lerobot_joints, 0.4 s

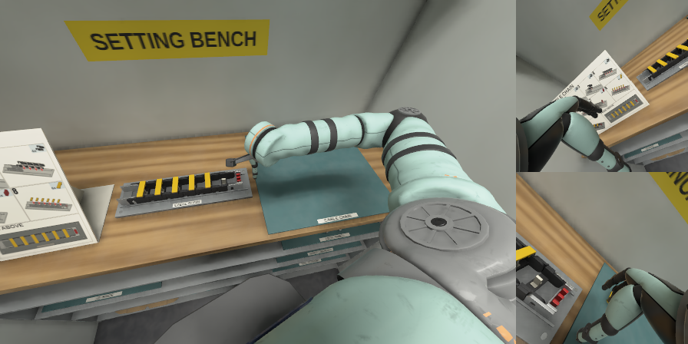R joints 57 66 -60 130 75 -112 134, 440 -229 91, 0 1 -100, 92 -39 0, 48, tips 12 -2 105, 12 80 105, 6 37 62. L joints -19 90 50 142 114 -97 78, 322 340 265, -1 0 -100, -100 -1 1, 81, tips 13 10 103, 18 -89 104, 3 -90 105. Torso joints 278. Base. Head -29 47. Camera 106 -39 540, 53 -33 -78, -48 -87 4
{"right_j1.pos": 56.6, "right_j2.pos": 66.3, "right_j3.pos": -60.3, "right_j4.pos": 129.8, "right_j5.pos": 75.2, "right_j6.pos": -112.0, "right_j7.pos": 133.7, "right_grip.pos": 60, "right_thumb_x.pos": 12.3, "right_thumb_y.pos": -2.0, "right_thumb_z.pos": 104.5, "right_index_x.pos": 12.2, "right_index_y.pos": 80.2, "right_index_z.pos": 105.3, "right_middle_x.pos": 5.7, "right_middle_y.pos": 37.0, "right_middle_z.pos": 62.1, "left_j1.pos": -18.9, "left_j2.pos": 90.0, "left_j3.pos": 50.0, "left_j4.pos": 141.7, "left_j5.pos": 114.1, "left_j6.pos": -97.0, "left_j7.pos": 78.2, "left_grip.pos": 100, "left_thumb_x.pos": 12.7, "left_thumb_y.pos": 10.3, "left_thumb_z.pos": 103.3, "left_index_x.pos": 17.8, "left_index_y.pos": -89.0, "left_index_z.pos": 104.3, "left_middle_x.pos": 3.5, "left_middle_y.pos": -89.5, "left_middle_z.pos": 105.2, "t1.pos": 278.5, "forward.pos": 0.0, "left.pos": 0.0, "turn_left.pos": 0.0, "pan.pos": -29.0, "tilt.pos": 47.1}

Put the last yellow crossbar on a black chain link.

{"right_j1.pos": 52.7, "right_j2.pos": 73.2, "right_j3.pos": -54.9, "right_j4.pos": 113.9, "right_j5.pos": 70.4, "right_j6.pos": -93.3, "right_j7.pos": 112.7, "right_grip.pos": 60, "right_thumb_x.pos": 12.3, "right_thumb_y.pos": -2.8, "right_thumb_z.pos": 104.5, "right_index_x.pos": 12.3, "right_index_y.pos": 80.3, "right_index_z.pos": 105.3, "right_middle_x.pos": 5.7, "right_middle_y.pos": 37.0, "right_middle_z.pos": 62.2, "left_j1.pos": -18.9, "left_j2.pos": 90.1, "left_j3.pos": 49.9, "left_j4.pos": 141.7, "left_j5.pos": 114.1, "left_j6.pos": -97.0, "left_j7.pos": 78.2, "left_grip.pos": 100, "left_thumb_x.pos": 12.7, "left_thumb_y.pos": 10.3, "left_thumb_z.pos": 103.3, "left_index_x.pos": 17.8, "left_index_y.pos": -89.0, "left_index_z.pos": 104.3, "left_middle_x.pos": 3.5, "left_middle_y.pos": -89.5, "left_middle_z.pos": 105.2, "t1.pos": 278.5, "forward.pos": 0.0, "left.pos": 0.1, "turn_left.pos": 0.0, "pan.pos": -28.9, "tilt.pos": 47.1}
